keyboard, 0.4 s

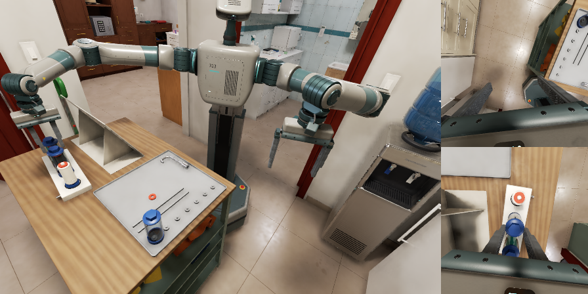R -652 545 667, 0 100 0, -70 0 -72, 50. L 267 429 489, 0 100 0, -97 0 24, 128. Base. Camera 727, 5 60 80, 100 -8 0

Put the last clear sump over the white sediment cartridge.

R> d46 r19 s29 q12
